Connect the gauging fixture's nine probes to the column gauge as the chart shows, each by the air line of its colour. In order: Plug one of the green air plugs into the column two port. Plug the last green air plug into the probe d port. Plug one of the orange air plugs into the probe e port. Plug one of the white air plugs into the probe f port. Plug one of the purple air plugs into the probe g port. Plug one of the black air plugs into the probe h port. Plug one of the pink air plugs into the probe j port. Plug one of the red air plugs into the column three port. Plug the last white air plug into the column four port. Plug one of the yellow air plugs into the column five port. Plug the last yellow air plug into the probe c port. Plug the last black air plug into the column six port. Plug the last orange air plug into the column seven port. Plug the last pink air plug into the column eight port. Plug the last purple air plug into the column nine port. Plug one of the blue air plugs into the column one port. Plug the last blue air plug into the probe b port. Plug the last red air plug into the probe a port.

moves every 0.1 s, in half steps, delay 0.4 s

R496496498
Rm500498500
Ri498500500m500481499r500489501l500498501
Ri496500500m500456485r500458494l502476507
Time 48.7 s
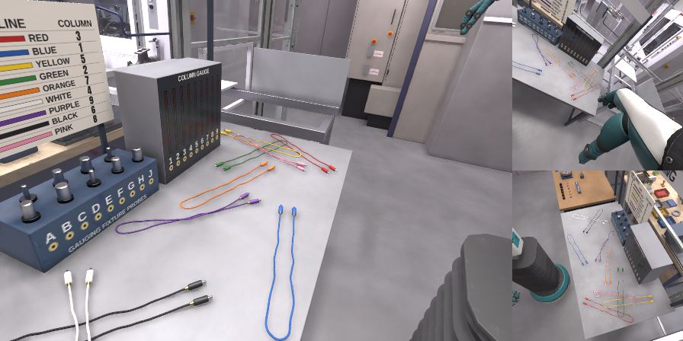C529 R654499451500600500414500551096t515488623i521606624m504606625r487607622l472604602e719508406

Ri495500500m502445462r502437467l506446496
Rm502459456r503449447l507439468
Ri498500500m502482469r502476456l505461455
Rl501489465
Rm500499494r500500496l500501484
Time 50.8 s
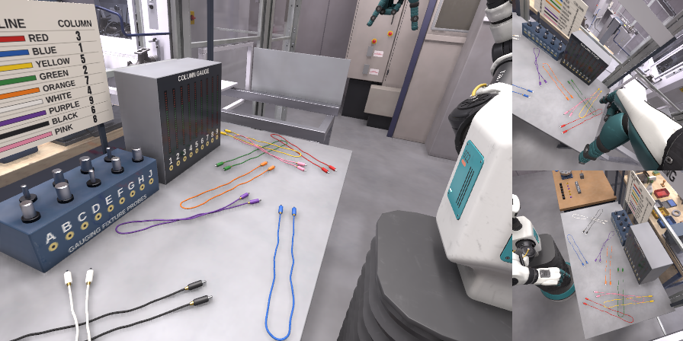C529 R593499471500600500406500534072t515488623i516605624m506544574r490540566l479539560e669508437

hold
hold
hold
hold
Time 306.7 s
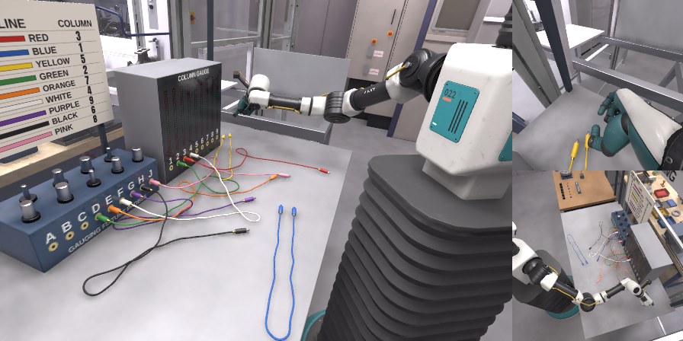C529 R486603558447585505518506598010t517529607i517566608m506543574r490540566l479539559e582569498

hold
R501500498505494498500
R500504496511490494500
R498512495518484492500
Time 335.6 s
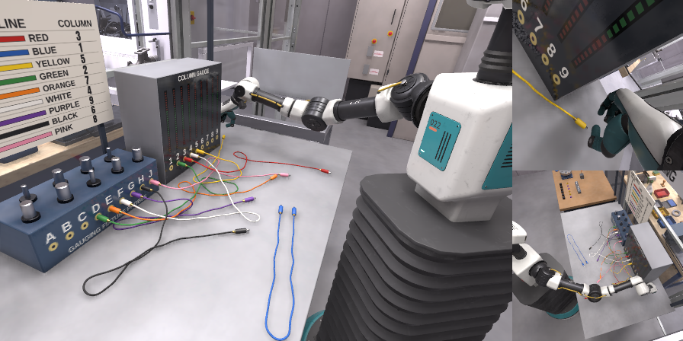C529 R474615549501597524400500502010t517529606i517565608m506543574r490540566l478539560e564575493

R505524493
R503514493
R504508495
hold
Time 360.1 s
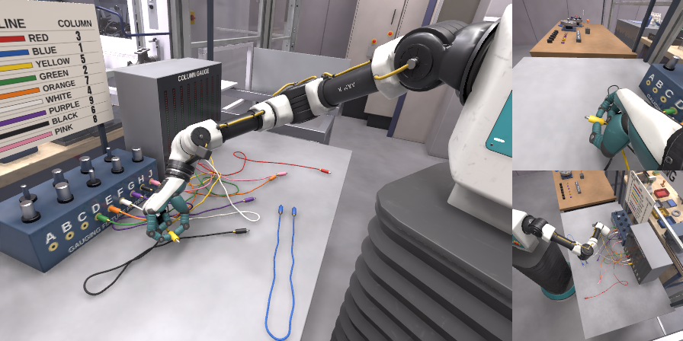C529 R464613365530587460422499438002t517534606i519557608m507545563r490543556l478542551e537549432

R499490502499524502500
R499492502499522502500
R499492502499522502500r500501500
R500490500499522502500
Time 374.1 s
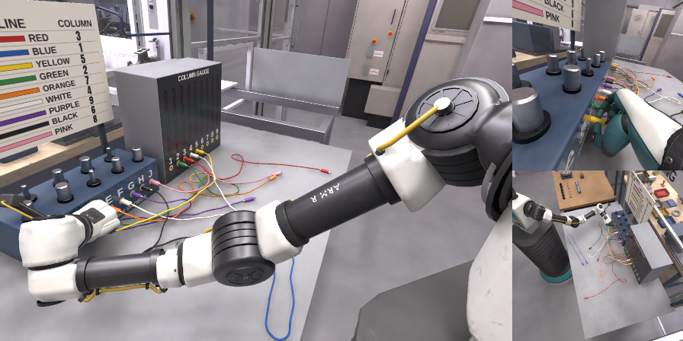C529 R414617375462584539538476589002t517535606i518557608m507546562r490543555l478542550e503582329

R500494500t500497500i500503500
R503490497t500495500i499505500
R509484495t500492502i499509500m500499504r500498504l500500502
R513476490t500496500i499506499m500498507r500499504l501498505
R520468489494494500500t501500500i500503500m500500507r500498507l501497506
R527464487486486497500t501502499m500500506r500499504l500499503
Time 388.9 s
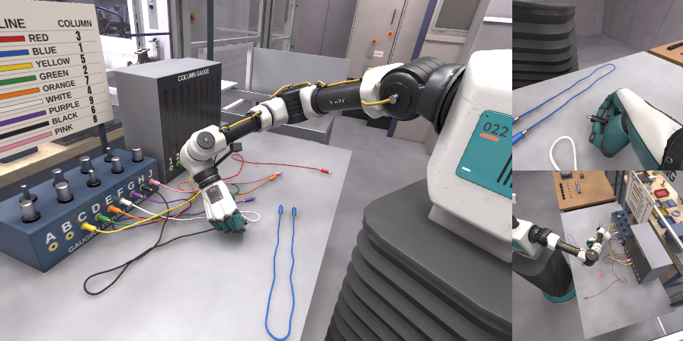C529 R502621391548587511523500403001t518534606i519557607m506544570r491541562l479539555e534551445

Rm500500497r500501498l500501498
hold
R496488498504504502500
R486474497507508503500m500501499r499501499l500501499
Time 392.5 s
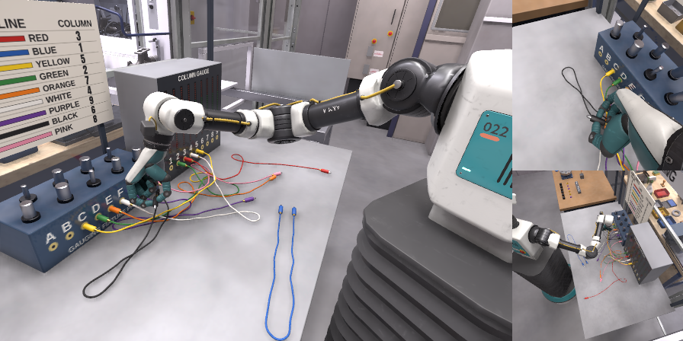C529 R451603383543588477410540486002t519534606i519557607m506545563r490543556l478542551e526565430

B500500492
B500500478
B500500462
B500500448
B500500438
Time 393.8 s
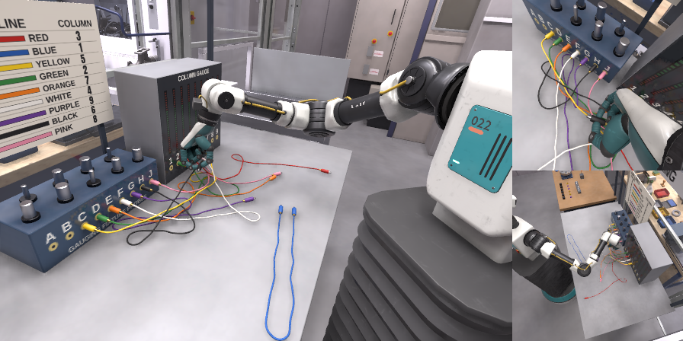C529 R471603432533588465410540516002t519534606i519557607m506545563r490543556l478542551e555565450

R499498497501500498500 B502500489
B504499479
B506498463
B508497449
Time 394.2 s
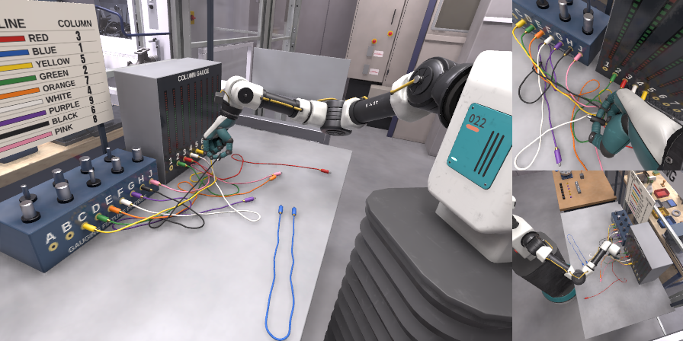C529 R482603447528588461412540526002t519534606i519557607m506545563r490543556l478542551e570565456

B509496438
R503496499 B510496430
B511496428
B511496430
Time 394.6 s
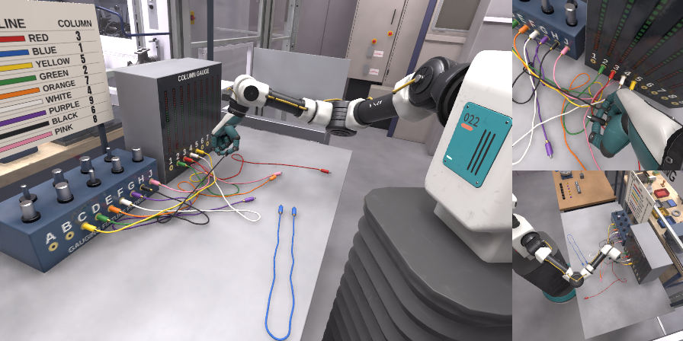C529 R488603456526588459415541533002t519534606i519557607m506545563r490543556l478542551e575566458

B509496436
B508497445
B506498457
B504498471
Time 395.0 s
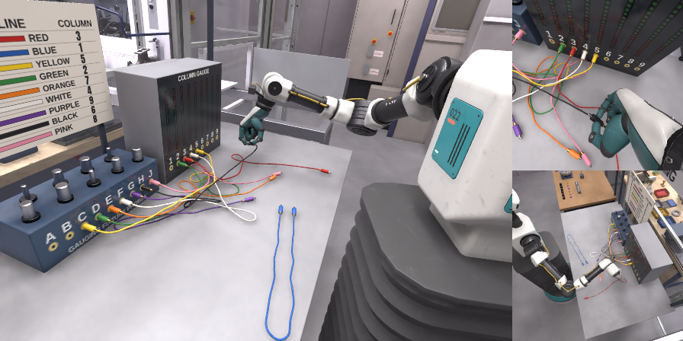C529 R509603480517588455423541550002t519534606i519557608m506545563r490543556l478542551e593566463

B502499488
hold
hold
hold
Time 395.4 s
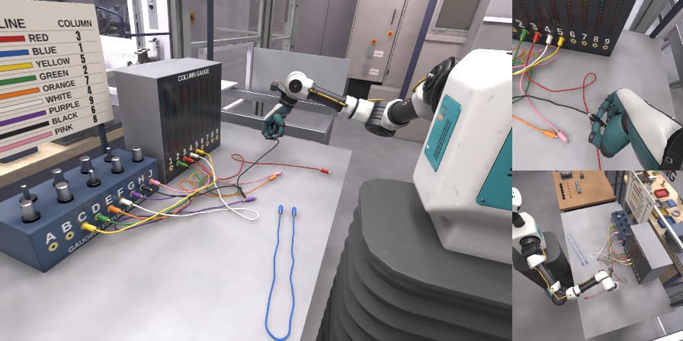C529 R527603494510587453432541561002t519534606i519557608m506545563r490543556l478542551e610566465

hold
hold
R491476496500504500500
R481456494499510502500
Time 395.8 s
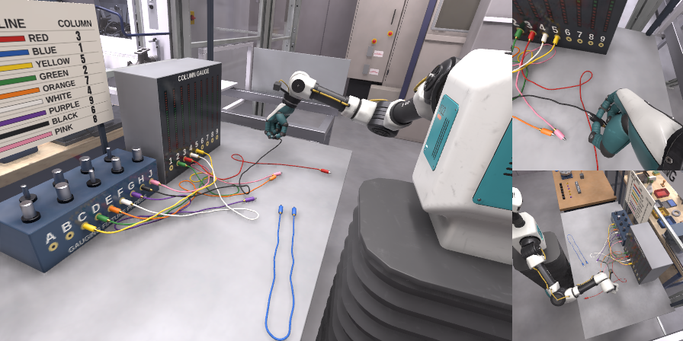C529 R529603494510588453432541561002t519534606i519557608m506545563r490543556l478542551e612566465

R471448492498520506500
R469458492496530509500
R467464491495536511500
R467468491495538513500
R463472489495538513500
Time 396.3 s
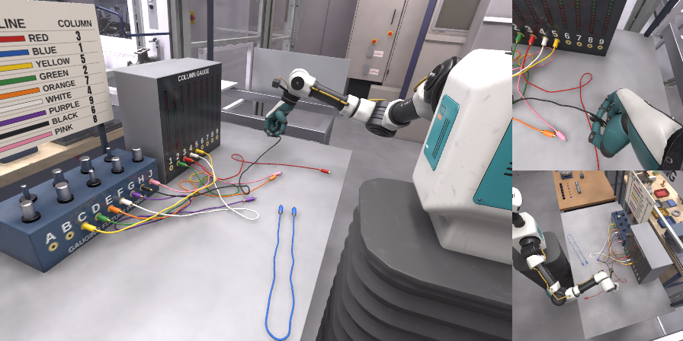C529 R527599494508587452434541563002t519534606i519557608m506545563r490543556l478542551e610566465

R459476490495536511500
R453480489495536511500
R451486488497538512500
R447492487499538513500
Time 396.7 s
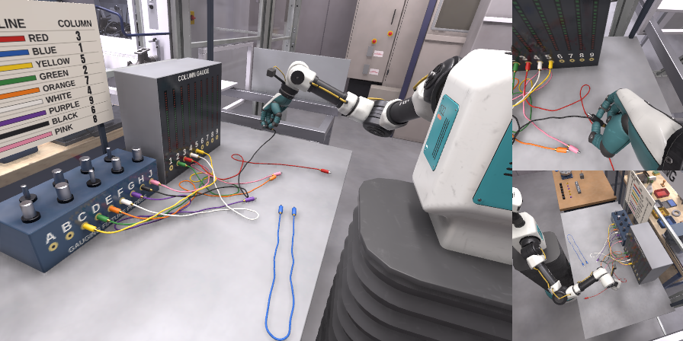C529 R520592493491586450447539575002t519534606i519557608m506545563r490543556l478542551e608566465

R447500487501538513500
R444506488502538512500
R443514487503538510500t500504499i501494497
R438522488504538506500t500506498i501493496
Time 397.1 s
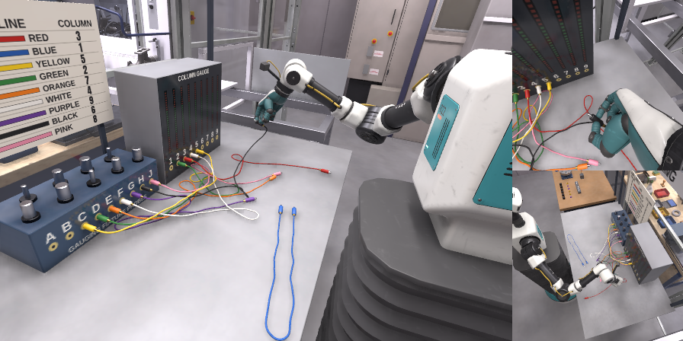C529 R510589491472583452464538586002t519534606i519557608m506545563r490543556l478542551e601572461

R438532488507538505500t500507497i501492495
R438542488507538503500t500508496i502491494
R442548489508538501500t500509496i502490494
R444554490510540497500t500511495i502489493
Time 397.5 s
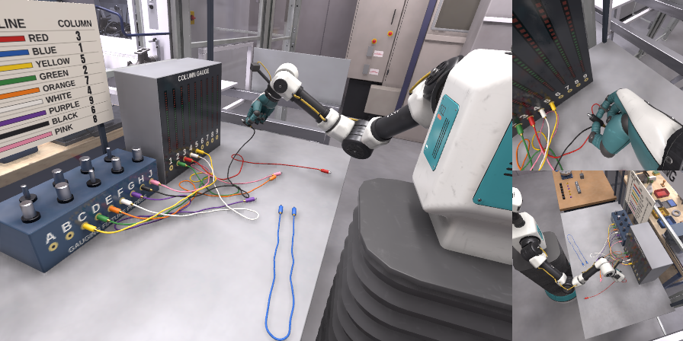C529 R498590490454580462485535592002t519534606i519557608m506545563r490543556l478542551e589581451

R447558493510538496500
R446566495509536493500t501512495i503488493
R447568498509530493500
R452562500507520494500
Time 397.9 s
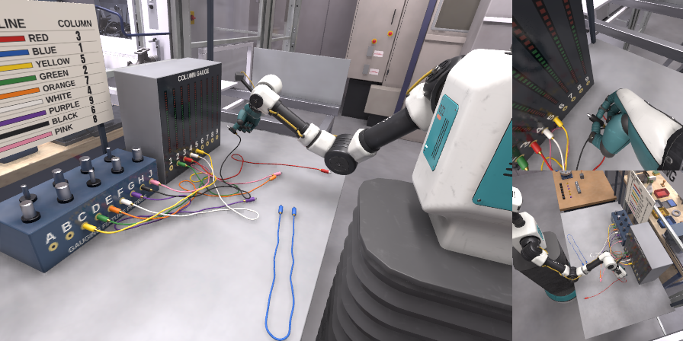C529 R486598489444580478508532595002t519534606i519557608m506545563r490543556l478542551e573587436

R462548504
R476528505
R488514504
Rt500509496i502490494
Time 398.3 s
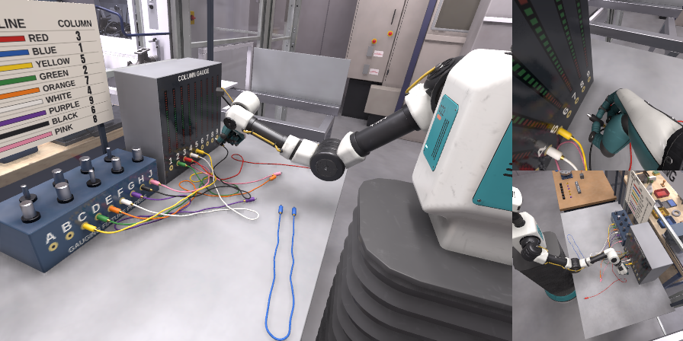C529 R475611489445583496531526591001t519535606i518557608m506545563r490543556l478542551e559585424

R500498500t500505498i502493496r500501499
R501496498i501494496
Rt500504498
hold
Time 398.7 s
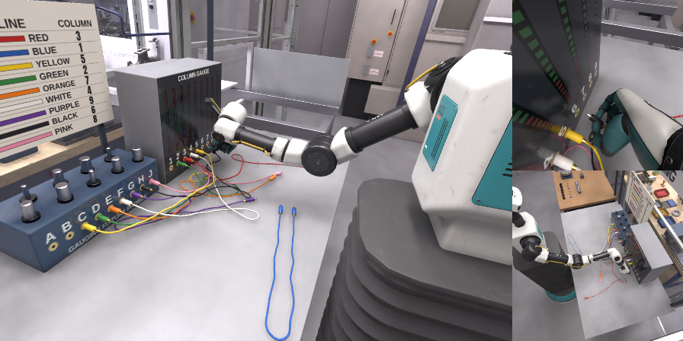C529 R469619490446584499535524591001t519535606i518557608m506545563r490543556l478542551e553581422

hold
hold
hold
R503496499
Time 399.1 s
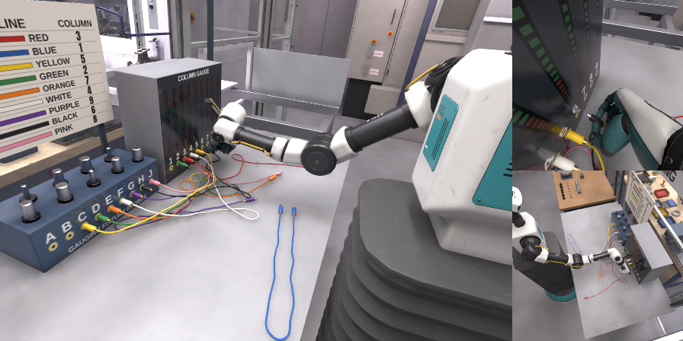C529 R468619490446584499535524591001t519535607i518557608m506545563r490544556l478542550e553581422

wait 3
R492500503499490497500
R484504508499480497500t500504499i501495497
R482502508499482497500t500503499r500499501l500500501
R486498503i501496497m500500501
R489496500l500500502
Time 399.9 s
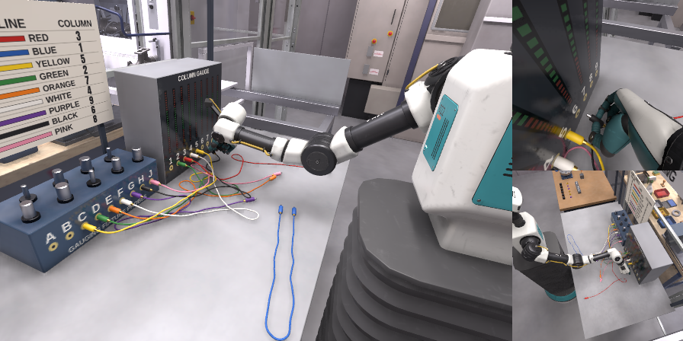C529 R469619490446584499535524591001t519534606i518557608m506545563r490544556l478542550e553581422

R491494501i501496498m500500502r500500501
R496494500r500500501l501499501
R496492500t500503499l501499501
R498492499i501495497
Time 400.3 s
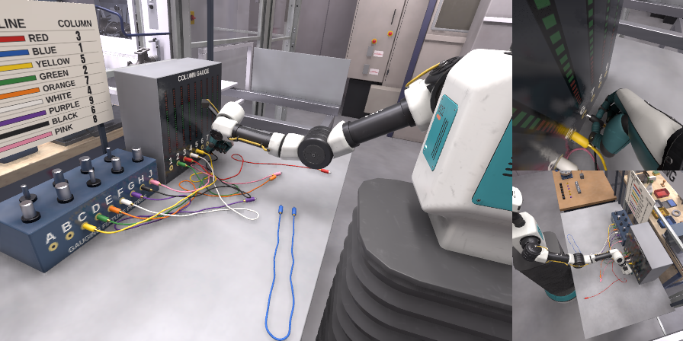C529 R465620492448585493527524593002t519534607i519557608m506545563r490543557l478542551e551577424

R499490497i501496497
R502488496t501504499i501495497
R501486498t501504498l500501499
R501484498t501505498i500494497m500500499r500500499
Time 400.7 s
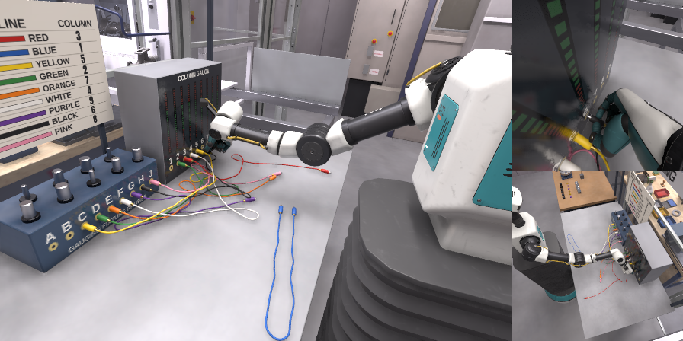C529 R464620492448585493527524593002t518534606i519557608m506545565r490543558l478541553e549575425

R501484498t502506497i501494496m500500498
Ri501493496r500501498l500500499
R502494496
Ri501494497
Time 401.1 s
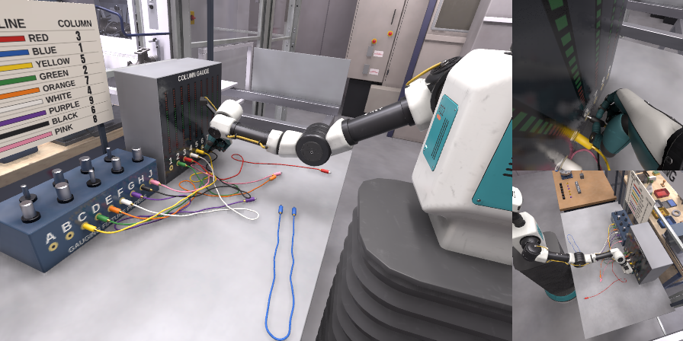C529 R464618492448585493527524593002t518534607i519557608m506545565r490543558l478541552e549575425

Rt501503499i501496498
Rt500503499i501497498m500500501r500499501l501500501
Rm500500502r500499502l501500502
R499496497m500499503r500499503l501499502
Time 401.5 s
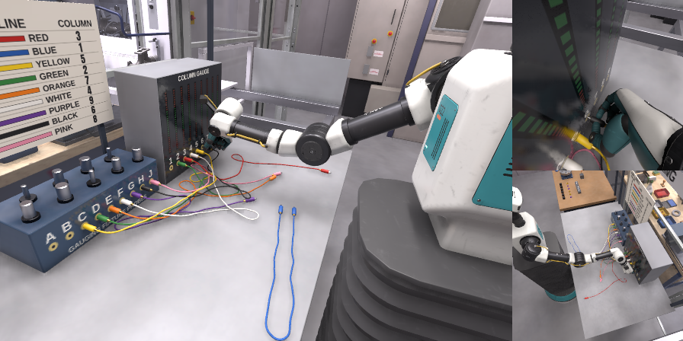C529 R464617492447585493527524593002t518534607i518557608m506545563r490543556l478541551e549575425

R496496498
R494494498
Ri500496498
Rt501504498i500495498r500500499
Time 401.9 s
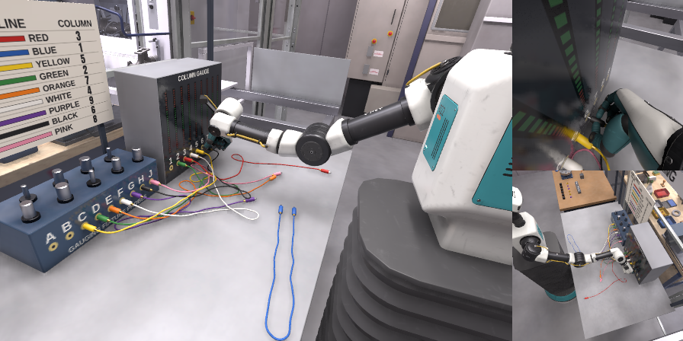C529 R464617492447585493527524593002t518534607i519557608m506545564r490542557l478541552e549575425

Rt501505498m500501498r500500498l500501499
Ri501494497r500501498
Rt501506497m500501498l500501498
Ri501493497m500500498r500501499
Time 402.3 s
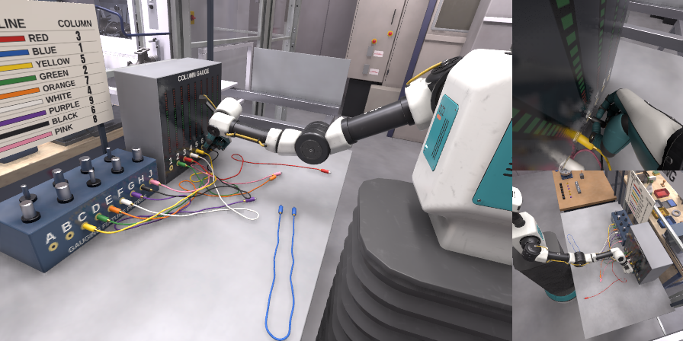C529 R463617492448585493527524593001t518534607i518557608m506544566r490542559l479540553e548574425

R497494497
R496494498m500500499r499500499
R494494500i501493496
R494494500
hold
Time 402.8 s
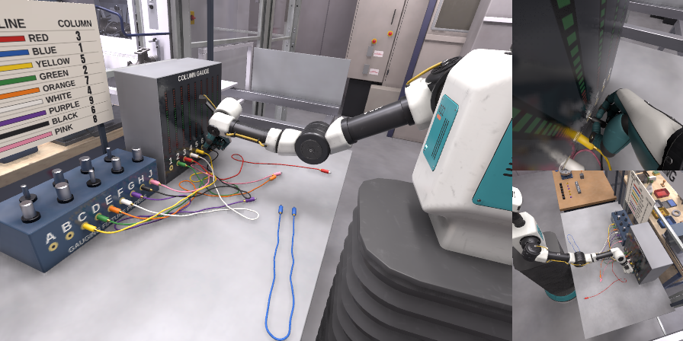C529 R463617492448585493527524593002t518534607i518557608m506545564r490543557l478541551e548574425

hold
R497494497
hold
hold
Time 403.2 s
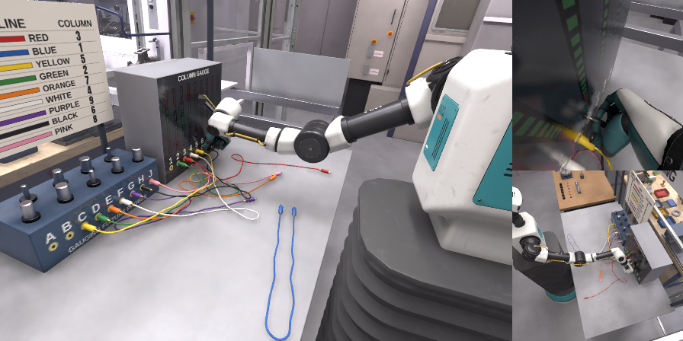C529 R463617493448585493527524593002t518534607i518557608m506545563r489543556l478542551e548573425

R496494498t502511494i502489493m500500501l500500501
R494492498t504518490i504484489r500500501
R490492498t504519489i504482488
R487492499r500500499l501500500
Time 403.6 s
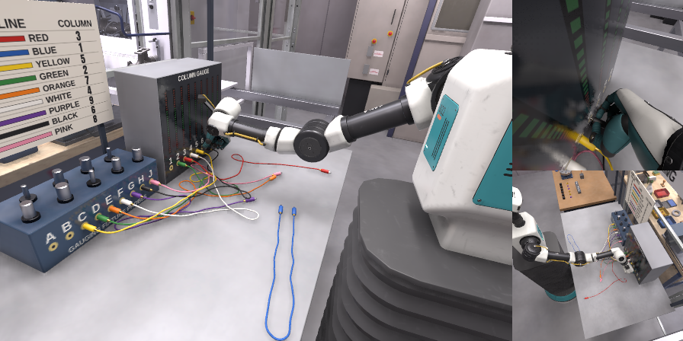C529 R462617493448585493527524593002t517534607i518557608m506545563r489543556l478542551e547572425

R483490499t504519488m500500499
R480490501
R481488499l500500499
hold
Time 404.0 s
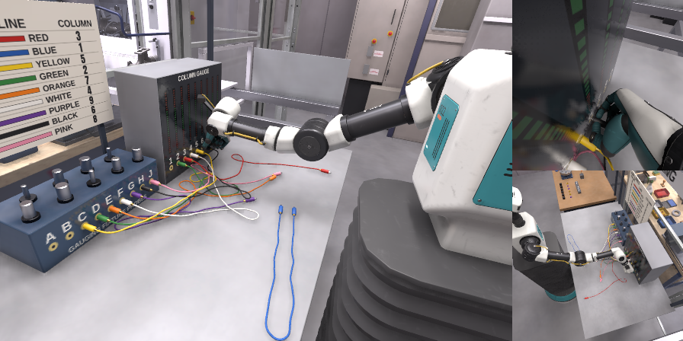C529 R462617493448585493527524593001t518535607i518557608m506545564r489543557l478542552e547571425

R494490498
R501492498
R503494499
hold
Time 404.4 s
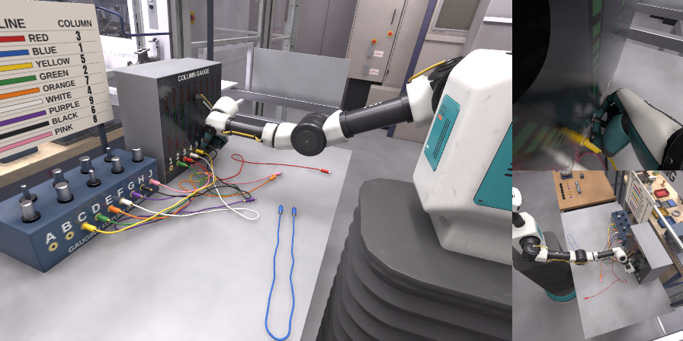C529 R461617493448585493527524593001t517535607i518557608m507545563r490543556l478541551e544568426

hold
R499492497t503515492i503486491
Rt501505498i501495498
R499490497t500499500i500501500
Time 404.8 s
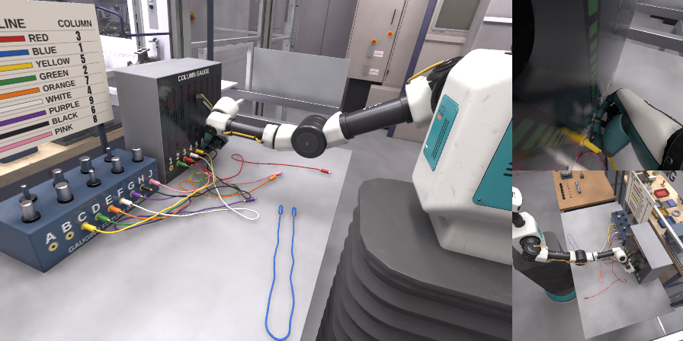C529 R461617493448585493527524593001t517535607i518557608m507545563r490543556l478541551e545570425

R501486498t500496500i500503500
R507482499t500494500i499505499
R516480498500498500500t500494501i499508499m500499505r500498504l501499504
R528476496501486498500t500497500m500498507r500499504l500499503
R539472494503474499500i500503500m500498508r500498507l501498506
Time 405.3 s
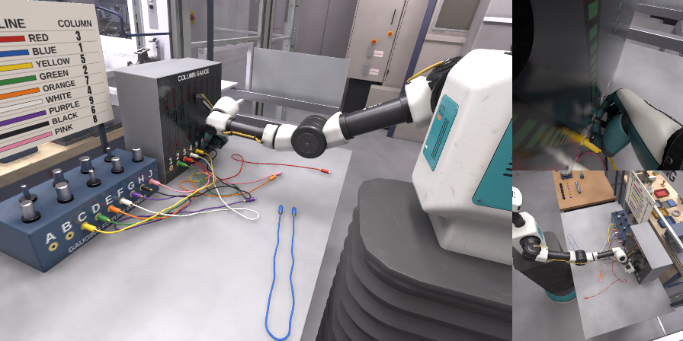C529 R461616493448585493527524593002t517534607i518558609m507545563r490543556l478541551e545570425

R542474493503464497500m500500506l500499503
R538482492503458497500i500499500m500501504r500500504
R534484490503456499500m500501503r500500502l501500502
R534486490503458499500r500500502l501500502
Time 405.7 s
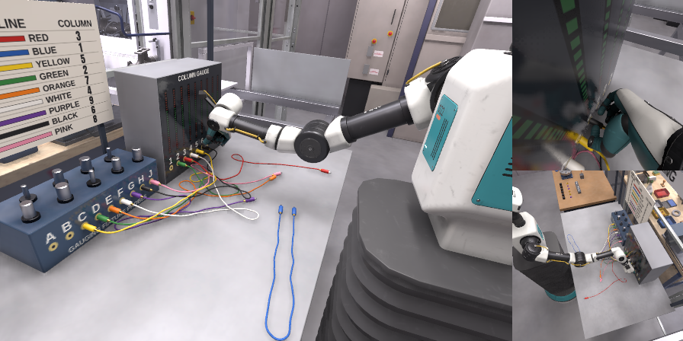C529 R464613493448585491522524595011t517528607i517566607m507543568r490541559l478540554e548573426

R536486491503458499500r500500502
R536488491504458500500l500500502
R539490488504458500500
R542490487503458499500
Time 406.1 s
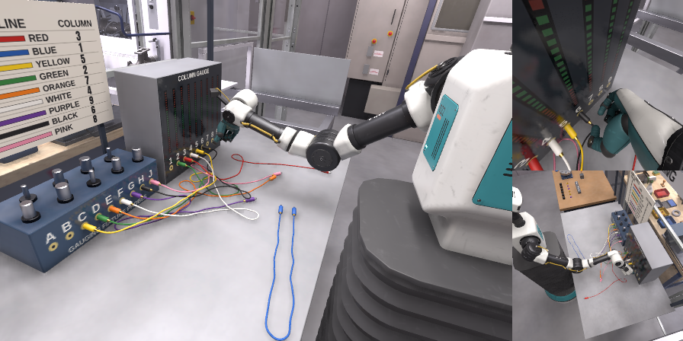C529 R471610491453586479495521598011t517528607i517565607m507543574r490541564l478539557e558581430

R546488489503458499500
R548488489502458501500
R549490486504458502500
R550490484504456502500
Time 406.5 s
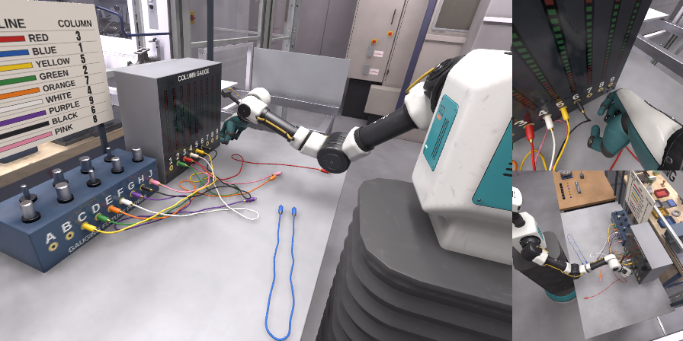C529 R479608489462587469468519593011t517528607i517565607m507543574r490541566l478539559e568585435

R552490485504458502500
R554490485502458501500
R554492485502458501500
R554492485502458501500
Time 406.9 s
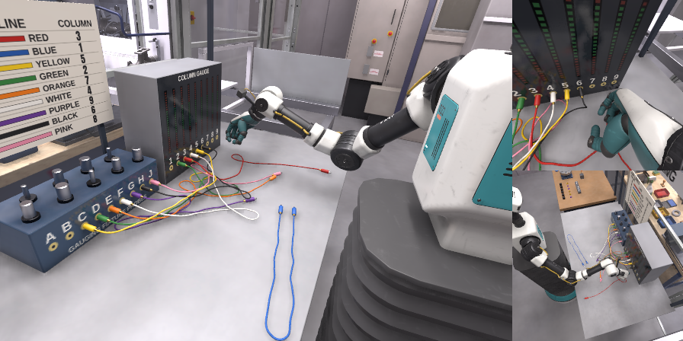C529 R488607487471588462443516581011t517528607i517565607m507543574r490541566l478539560e580586443

R554492483504458502500
R557492482504458502500
R557492482501458503500
R557492482501458503500
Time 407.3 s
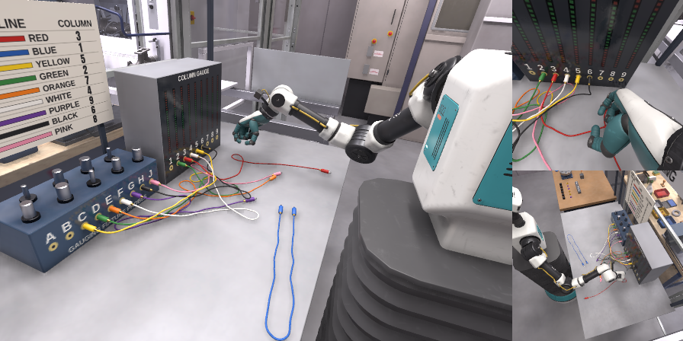C529 R499606484483589457422514561011t517528607i517565607m507543574r490541566l478539560e593583451

R556492484501458503500
R556494484501458503500
R556494484501458503500
R557494482501458503500
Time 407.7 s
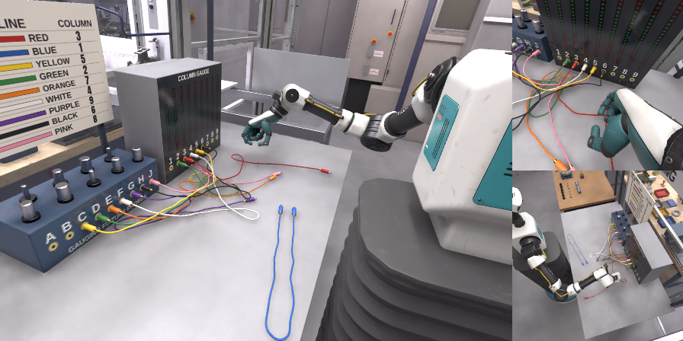C529 R510605481494590456408512537011t517528607i517565607m507543574r490541566l478539560e606576458

R555492482501458503500
R554494483501458503500
R553494483500458504500
R552494485500458504500
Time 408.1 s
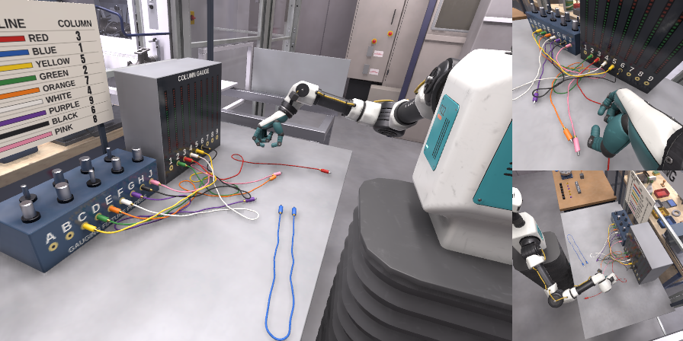C529 R522605478505590457401510510011t517528607i517565607m507543574r490541566l478539560e616566465

R550494484501458503500
R547494485501458503500
R545494484501458503500
R545494486498458504500
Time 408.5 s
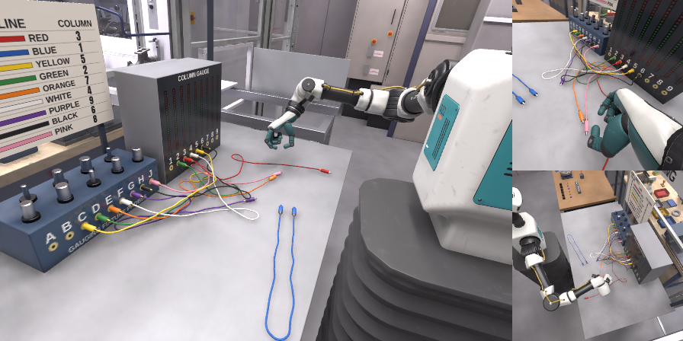C529 R533604475514591461402507481011t517528607i517565607m507543574r490541566l478539560e622555469

R543496485498458504500
R540496486498458504500
R537496485499458502500
R534494486499458502500
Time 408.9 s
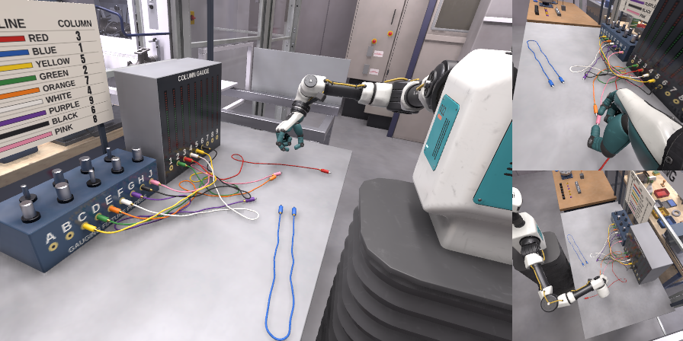C529 R542604473523592467411505454011t517528607i517565607m507543574r490541566l478539560e624549471

R531494487499458502500
R529494488498458504500
R529496488498458504500
R528496490499460502500
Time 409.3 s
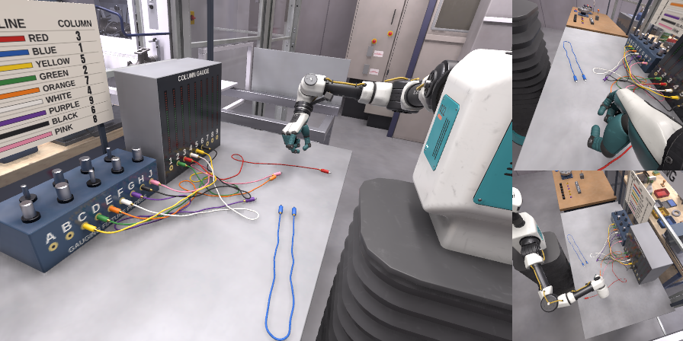C529 R550604471529592474428503431011t517528607i517565607m507543574r490541566l478539560e624549471

R528496490497466501500
R526496489497474501500
R518496492
hold
